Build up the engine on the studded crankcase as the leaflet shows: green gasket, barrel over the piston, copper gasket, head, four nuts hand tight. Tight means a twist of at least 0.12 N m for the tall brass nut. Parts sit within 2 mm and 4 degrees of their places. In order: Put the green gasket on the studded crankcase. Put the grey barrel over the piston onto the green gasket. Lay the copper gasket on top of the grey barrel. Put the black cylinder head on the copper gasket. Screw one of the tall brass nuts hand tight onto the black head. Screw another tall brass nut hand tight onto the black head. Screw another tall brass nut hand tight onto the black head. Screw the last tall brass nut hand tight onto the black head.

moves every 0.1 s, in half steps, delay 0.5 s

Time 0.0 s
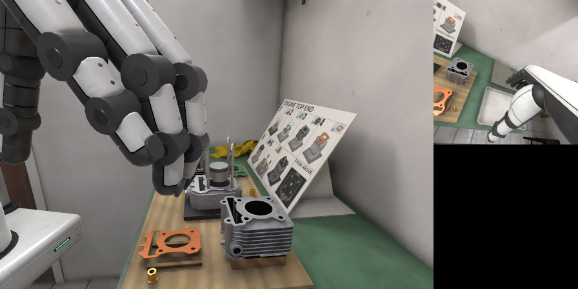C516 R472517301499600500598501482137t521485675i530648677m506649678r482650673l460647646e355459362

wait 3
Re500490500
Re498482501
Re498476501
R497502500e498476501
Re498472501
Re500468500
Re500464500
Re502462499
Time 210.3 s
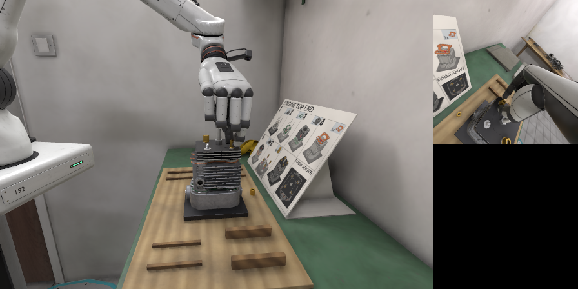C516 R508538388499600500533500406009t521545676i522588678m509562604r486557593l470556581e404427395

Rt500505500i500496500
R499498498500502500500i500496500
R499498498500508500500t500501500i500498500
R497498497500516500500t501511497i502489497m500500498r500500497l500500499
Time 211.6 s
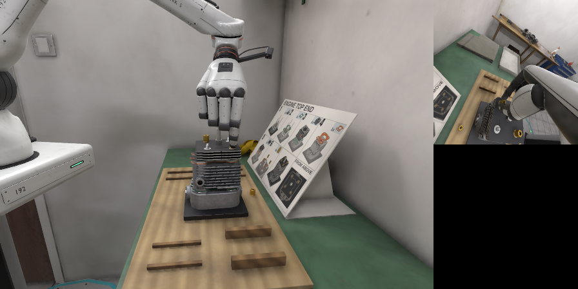C516 R508537388501600499468500405000t520551676i523580677m509562599r486557589l470557579e421439399

R499498498503602500500i501489496m500501496r500501497l500501497
R499498498504594499500r500502498
R497498497504584499500
R496496498504552499500t503514496i502486496m500501499r499502499
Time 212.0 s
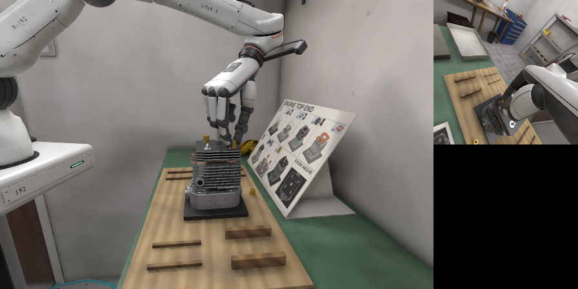C516 R508537388500600499416499445000t520552676i523581677m509562595r486558585l469558576e433451396

Rt503516495i502485495
Rt503517495
R499498498502500499500t503516495i502487495r500501499
Rt503514496i502488496
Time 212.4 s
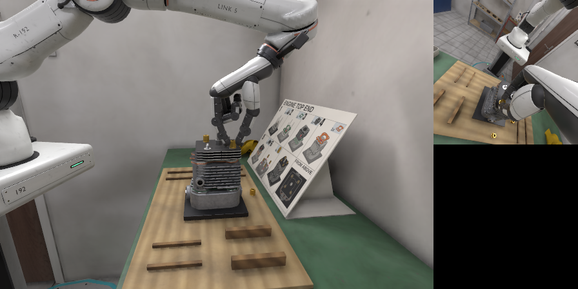C516 R508538388499600499402500518000t522552676i523582677m509563590r486559580l469559572e439459387

Rt502510497i501491497
R497498500500488500500t501504499i501496499
R497498500500472500500t500499500i499500500r500499500
R497498500499448498500t500499500i500501500
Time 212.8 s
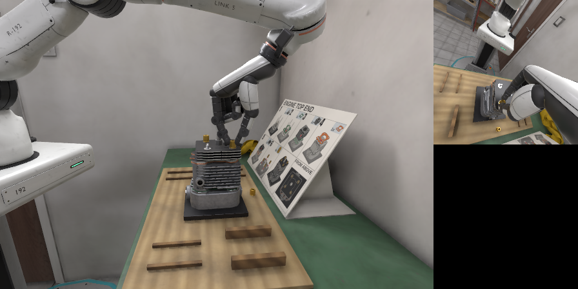C516 R508538388499600500408499540000t521551676i523581677m509564589r485561580l469560572e438457383

R497498497499428498500t500498500i500501500
R497500500497414500500t500498500i500502500
R497500500497406500500t500497500i500502500
R497498500497402500500i500502499
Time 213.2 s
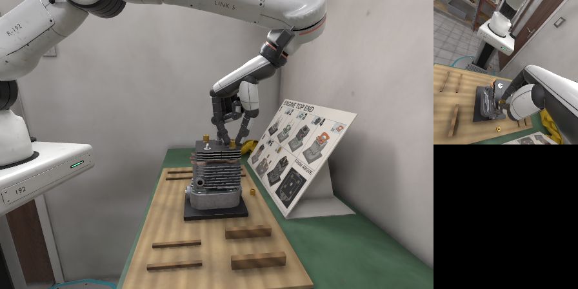C516 R508537388499600500406499534001t522551676i523582678m509564589r486561579l469560572e439458384

R497496497496402501500
R497496497496402501500m500500503r500499502l500499502
R499496498497402500500t499499500i499501500m500500506r500498509l501497508
R497496500499400498500i499501501m500499507l501498505
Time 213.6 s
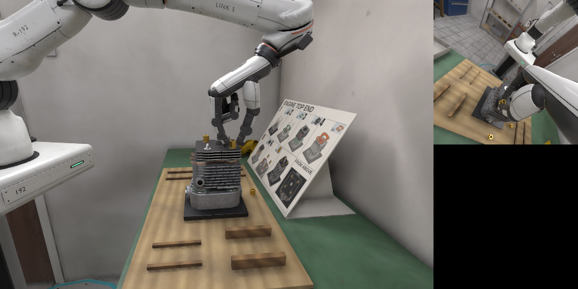C516 R508538388501600501401501487005t522548676i522584678m509564589r486560580l469560572e438457390

R497494500499402498500i499501501m499498510r500499505l502497505
R497494500497402497500t500499500m499500506r500500503l501498504
R497496500497404497500m499502505r500500503l501498504
R496498501500434497500m500500503r500500503
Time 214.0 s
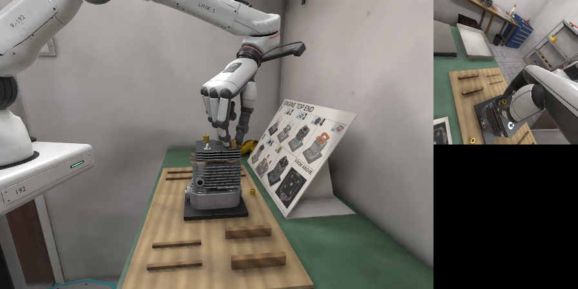C516 R508538388499600500435500424008t522546676i523586677m509564590r486560580l469559572e428445397

R496496501500474497500m500500503r500500503l500500502
Rr500500503l500500502
Rm500500502r500499502l500501502
Rt500501501i500497500m500499503
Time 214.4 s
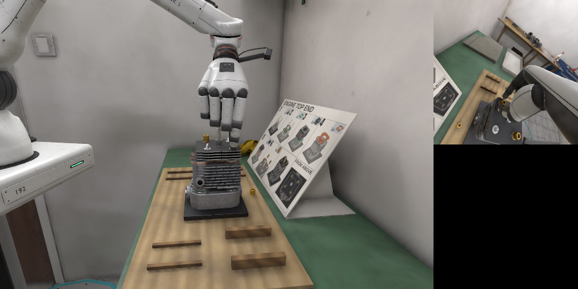C516 R508538388499600499513500401009t521545676i522588678m509562600r486558589l470555581e406428396

Rt500504501i501494500m500499502
R499498498500502500500
R499498498500508500500t500503499i500497499
R497498497502516499500t500503500i500499500
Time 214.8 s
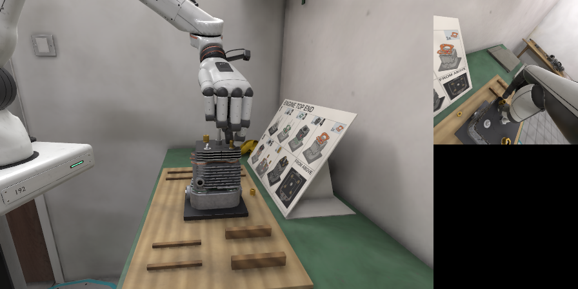C516 R508537388500600499533499406009t521545676i522588678m509563603r486558592l470555583e403426395

R497498497502544499500i500499500
R497498497500580500500t500503499i500497499
R499502498500598503500t500502499i500499500
R499502498501602502500t501502499
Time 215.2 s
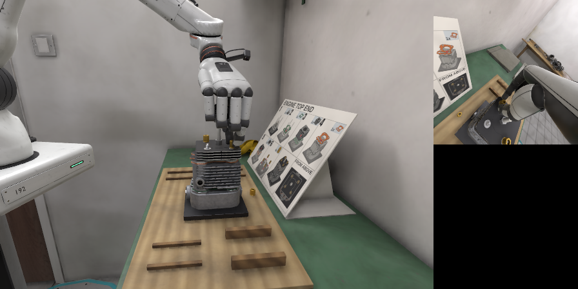C516 R508537388500600499532499405003t521548677i523583679m509562605r486557593l470555584e403426395

R499502498501602502500t501503499
R496502498501604502500
R496502498503602503500t502503499
R496502498504602502500t502503500
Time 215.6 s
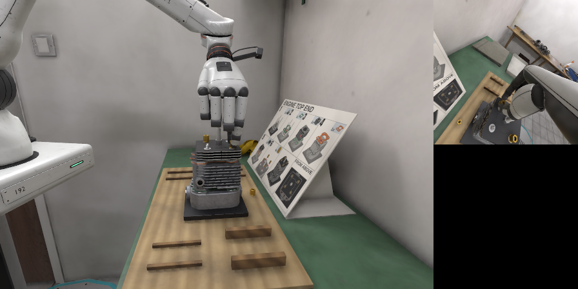C516 R508537388501600500499500400002t521549677i523582678m509562605r486557593l470555584e411431397

R499502498503602500500t502504500i500498499
R499500498503602500500
R497500497504596502500t501504499
R497500497506586500500i500497499
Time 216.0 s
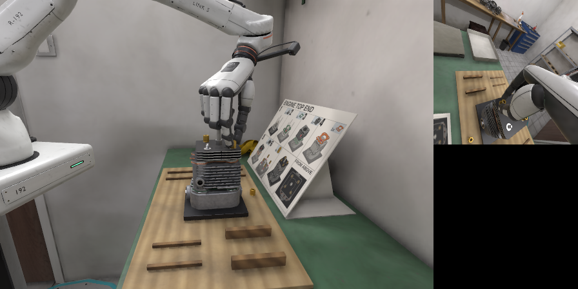C516 R508537388501600499422500437002t520549677i522583679m509562605r486557593l470555584e432450396

R497498500504556499500t501504499i500497499
Rt501504499
R497498500503504497500t501505499i501496499
hold
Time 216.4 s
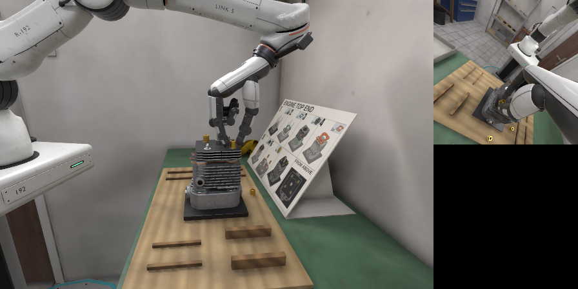C516 R508537388500600498400500508002t522550677i522584679m509562606r486557593l470555584e439459387

hold
Rt500506498i500496499
hold
R497498497500494500500t500501498i500500498
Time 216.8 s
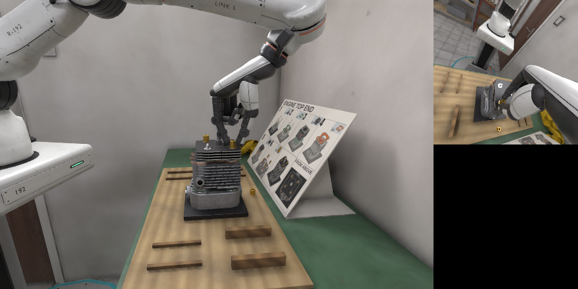C516 R508538389499600499408500540002t522549677i522583678m509562606r486557593l470555584e438458383

R497498497500482500500t500498498i500503498
R497498500500464500500t500498499i499504499
R497498500500440500500t500497500
R497500500497420500500t500497501i499503501
R497500500497410500500
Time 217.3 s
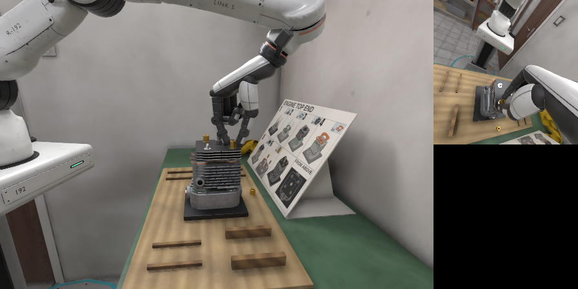C516 R508538389500600500408500540002t522550677i522583678m509562606r486557593l470555584e438457383

R496498498497406500500
R497498497497402500500i500501501
R497496500497400500500
R497496500496402498500
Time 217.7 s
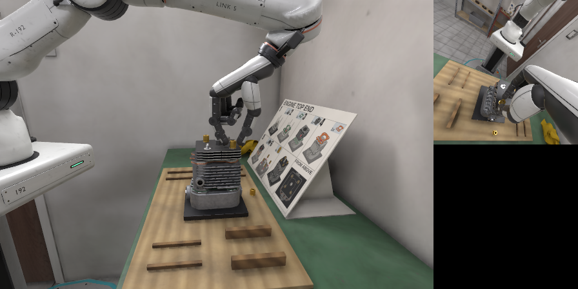C516 R508537388500600501401500514005t522548675i522586677m509562606r486557593l470555584e439458386

R499496498496402498500
R499496498497400500500
R497494500499404498500
R497496500499402496500
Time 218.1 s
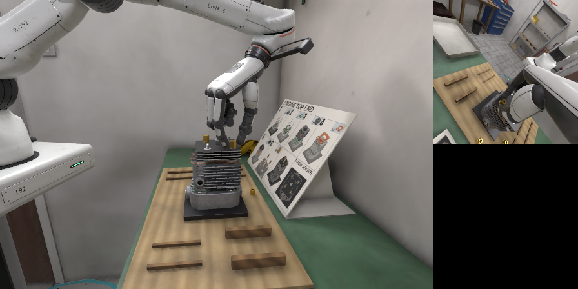C516 R508538388500600501421501438009t522545676i522588678m509562606r486557593l470555584e430447397

R496496501499414496500
R496496501499452498500
hold
hold
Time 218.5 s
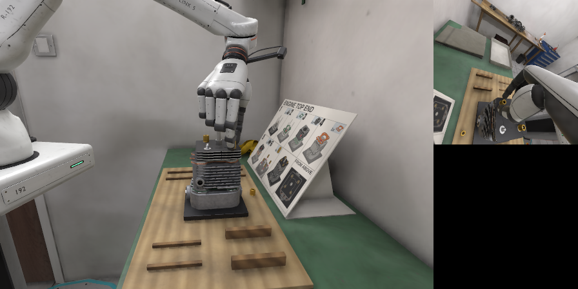C516 R508538388499600500484500401009t522545676i522588678m509562606r486557593l470555584e413433398

hold
hold
R499498498502536499500
R499498498502574499500
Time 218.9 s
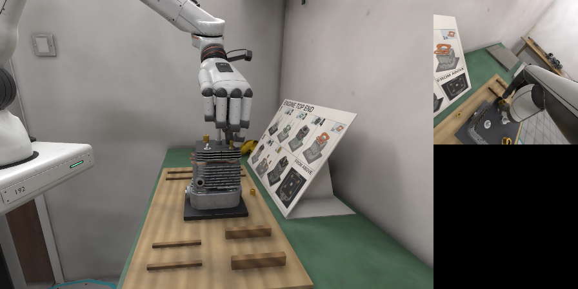C516 R508538388499600499533500406009t522545676i522588678m509562606r486557593l470555584e403426395

R500500500500590500500
R497500500501586502500
R496502498501552502500
R496502498500518503500
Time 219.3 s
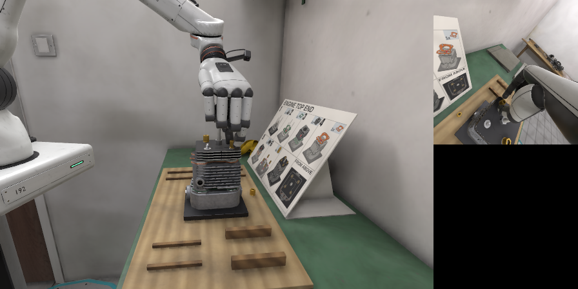C516 R508537388500600499529499404009t522545676i522588678m509562606r486557593l470555584e403426395

hold
R499498498
hold
hold
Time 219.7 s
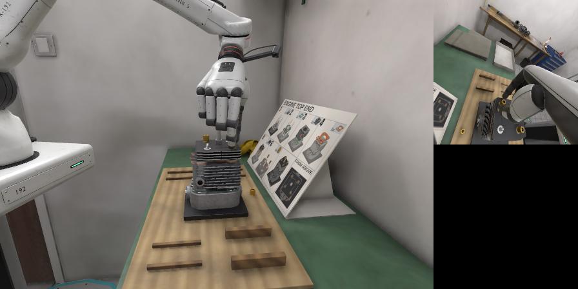C516 R508537388501600500469500405009t522545676i522588678m509562606r486557593l470555584e417436398

Rt500504501i501494500
R497498497502502499500
Rt500505500i501494500
R499496498500504500500t500506500i500494500
R499496498500510500500t500503500i500496500
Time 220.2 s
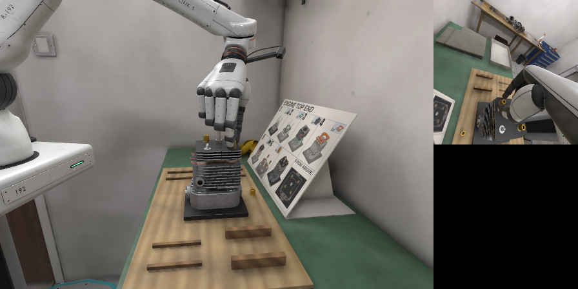C516 R508538388500600499466499406009t522545676i522588678m509562606r486557593l470555584e420438399

R499498498500520500500t501512496i502487495m500500498r500500499l500500499
R497500497500542500500t502524491i504476490m500499495r500500496l501500496
R499500498500562500500t504534485i506467484l501501496
R497498500500572500500t504533486i505469485m500500495r500500496l501501496
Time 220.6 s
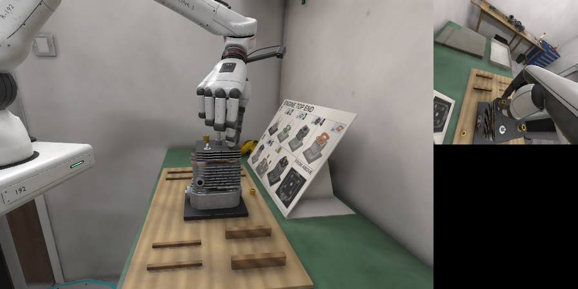C516 R508538388500600500464500407002t522549677i523583679m509562605r486557593l470555584e420438399

R497498500503568500500t505533487i506468486m500500495r500500496l501501496
R499498498503544500500t506533487r500500496
Rm500500496r500501496l500501497
Rt509533487m500500496r500501496l500501497
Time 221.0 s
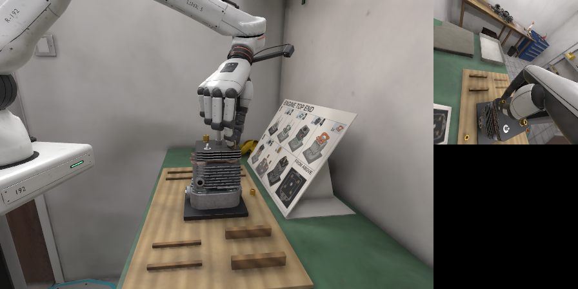C516 R508538388500600499438499421000t520552676i523580678m509561601r486557590l470556581e427444398

hold
Rt506525491i505475490m500500497l500500498
R497498500t501509497i501491497m500500501r500500501l500500501
Rt498500500i499500500m500500502r500500502
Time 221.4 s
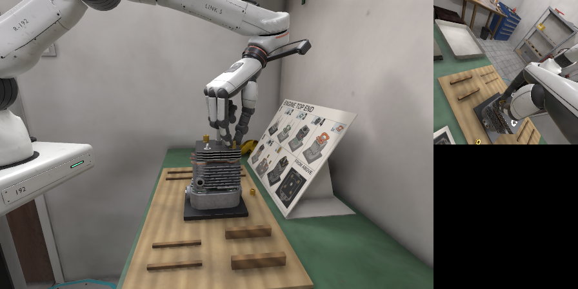C516 R508538388500600499416500446000t518552676i523580678m509561597r486557586l470557577e433451396

R497498497500496500500t499499500i499501500
R497498500500488500500t499498500i499502500
R497498500500462500500t500498499
R497498500500432500500t500495499i498505499m500500502r500500502l500499502
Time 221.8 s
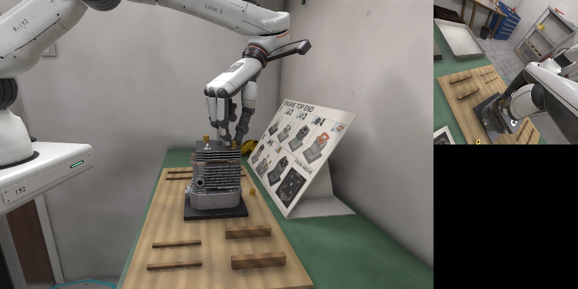C516 R508538388500600500416500445000t520552676i525580678m509562593r487558583l470558575e433451396

R496496498499418498500t501494500i499507499m500499504r500499503l501498504
R499496498499424498500i499508499m500500507r500498504l501498506
R499496498499450498500t502498501i500504500m500500507r500498504l500499505
Ri500501501m500500503r499500503
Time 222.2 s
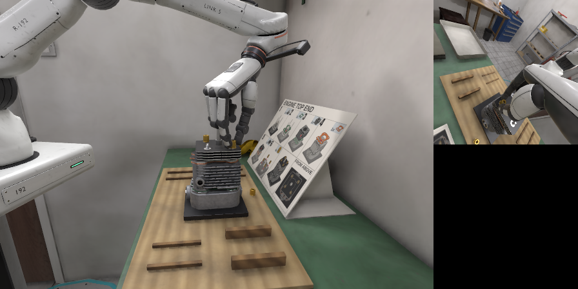C516 R508538388499600500424499435002t519549676i522583679m509562595r487557585l470558576e431448397

Rm499500503r499500502l500500502
Ri500498500r500501502l501500502
R497496497500494500500r500501502
R497496497502464499500m500501501r500501502
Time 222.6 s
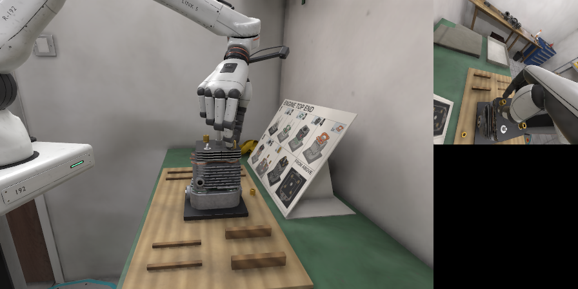C516 R508538388499600500465500406011t520543676i522590677m509561601r487556589l470555581e421439399

R497496497502432499500
R494496500499418498500
R496496501499418498500
R496496501500450497500
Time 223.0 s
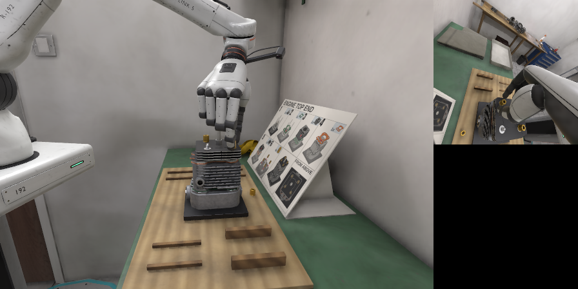C516 R508538388500600499468499405011t521543677i522590678m509561605r486556592l470555584e419438399

hold
hold
R499498498500500500500
hold
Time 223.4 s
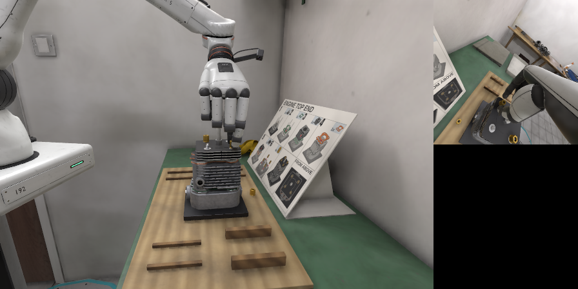C516 R508538388499600499524500403011t521543677i522589678m509562605r486557593l470555585e405428396

hold
Rt501504500i500498500
R497500500500502500500t500506500i500495500
R497500500500508500500
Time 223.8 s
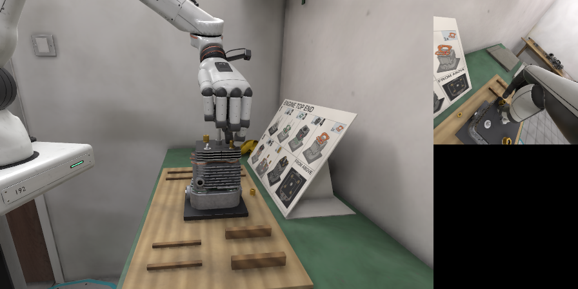C516 R508537388500600500531500405011t521543677i522589678m509562605r486557593l470555585e403426395

R499498498500520500500t500504500i500495500
R499496498500552500500t500504499i500496499
R497498497500584500500t501513496i502488496m500500496r500501497l500500497
R499502498500600500500t501514496i502488496r500500496l501500496
R500502497501600502500t502513496m500500495r500500496
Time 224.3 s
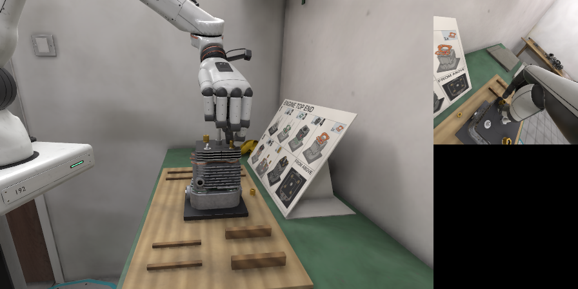C516 R508538388500600500531500405007t521546677i522587678m509562605r486557593l470555585e403426395

R497500497501602502500t503515495i502487495m500500495r500500496l501501496
R497500497501602502500r500500496l501501496
R497502497501600502500t503514496i502487496m500500496r500501496
R497502497504602502500t502515496m500500496r500501496l500501497
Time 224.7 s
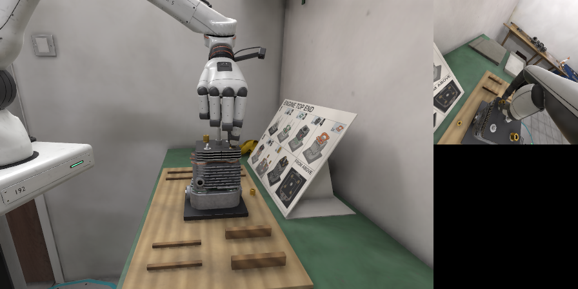C516 R508537388501600499493500400000t521550676i523582678m509562605r486557593l470556584e412432398

R497500497506604500500t502516495i502486495m500500496r499501496l500501497
R497500497503600500500i502487495m500500496r499501496l500501497
R497500497503594500500t502513496i502489496m500500496l500501497
R499500498504580499500t502511496i501491497m500500496r500502498
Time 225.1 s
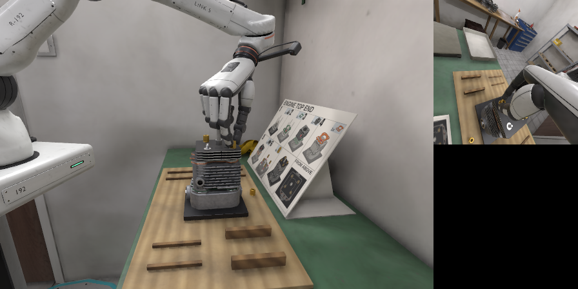C516 R508537388501600499426500432000t521551676i523581677m509563598r486557587l470556579e429447397

R497500497504548499500t502511497i501492498m500501496l500501498
Rr500502499
Rt503512497i502489497r499502499
R499500498502500499500t502512497i501490497
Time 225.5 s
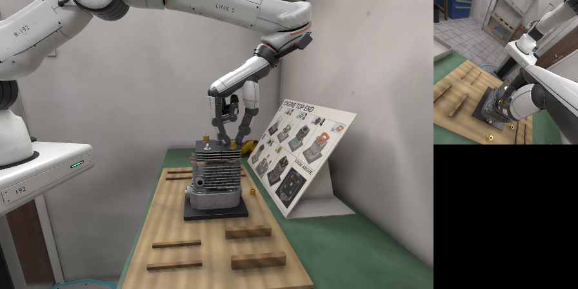C516 R508537389500600499400500503000t521551676i523581677m509563594r486558582l470558575e439458389

Rt502510497i501492497
R497500497500498500500t501507498i501495498
R496500498500486500500t500502499i500498499
R496500498500470500500t500499500i501500500
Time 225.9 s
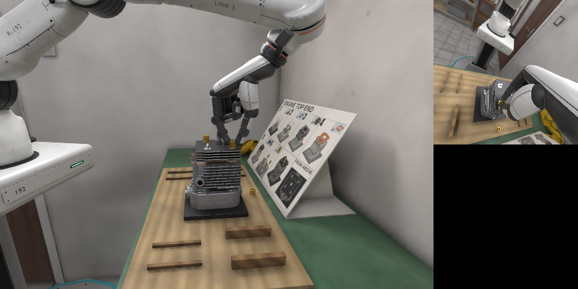C516 R508537389499600500408500540000t521551676i523581678m509564589r486560580l469559572e438458383

R496500498500446500500t500498500i500501500
R497500497499426498500t500498500i500502500
R497500500499410498500t500498500i499502500
R497498500497402500500t500496500i499503500
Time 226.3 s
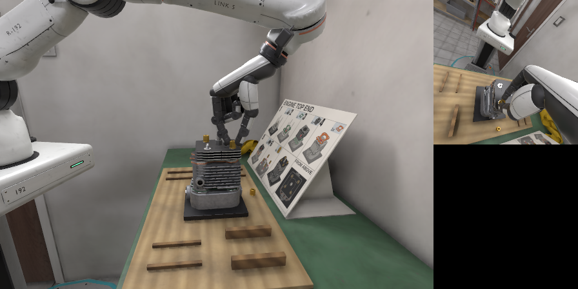C516 R508537388500600500408500540000t521551676i523582678m509564589r485561580l469559572e438458383

R497498500496400501500t500497500
R499496498496400501500m500500503r500499502l500499502
R499496498497400500500i500501500m500499507r501496505l501498505
R499494498499400498500i500501500m500496508r500497509l500498504
